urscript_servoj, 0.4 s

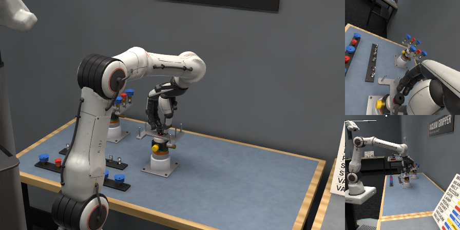R joints -14 11 96 17 76 -106, 547 261 170, 0 0 -100, 10 99 0, 34, tips 21 39 177, 34 94 178, 9 95 178, -14 57 94, -30 55 84. Torso joints 405. Camera -455 -955 917, 60 69 -41, 76 -65 1
servoj([-0.2495, 0.1918, 1.6761, 0.3025, 1.3281, -1.8429])
rq_move(191)
set_thumb([0.021, 0.039, 0.177])
set_index([0.034, 0.094, 0.178])
set_middle([0.009, 0.095, 0.178])
set_ring([-0.014, 0.057, 0.094])
set_little([-0.030, 0.055, 0.084])
set_torso([0.405])

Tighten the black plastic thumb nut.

servoj([-0.2474, 0.1918, 1.6759, 0.3011, 1.3307, -1.8438])
rq_move(212)
set_thumb([0.021, 0.045, 0.177])
set_index([0.034, 0.090, 0.178])
set_middle([0.009, 0.088, 0.178])
set_ring([-0.014, 0.058, 0.093])
